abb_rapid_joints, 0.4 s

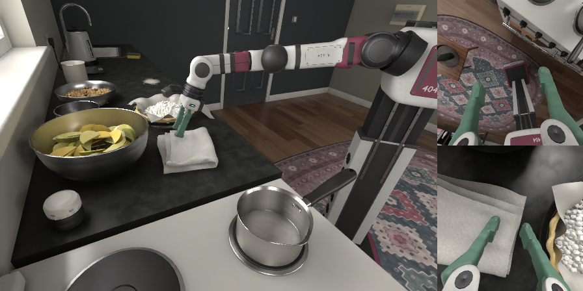R joints 7 80 22 -96 62 -10, 288 -755 38, 22 -30 -93, -83 -56 -2, 40. L joints 112 5 8 -156 115 -158, 527 -21 306, 0 0 -100, 0 -100 0, 100. Torso joints 776. Camera 906 -442 398, -82 -23 -52, -30 95 5
T_ROB_R: MoveAbsJ [7.0,80.0,22.2,-95.5,62.4,-9.7], vmax, fine, tool0;
T_ROB_R: g_MoveTo 39.9;
T_ROB_L: MoveAbsJ [112.4,5.1,8.2,-156.3,114.6,-157.6], vmax, fine, tool0;
T_ROB_L: g_MoveTo 100.0;
Set_torso [775.6];

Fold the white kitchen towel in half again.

T_ROB_R: MoveAbsJ [6.9,79.9,24.8,-96.7,62.5,-6.9], vmax, fine, tool0;
T_ROB_R: g_MoveTo 5.9;
T_ROB_L: MoveAbsJ [112.6,5.1,7.8,-156.3,114.4,-157.7], vmax, fine, tool0;
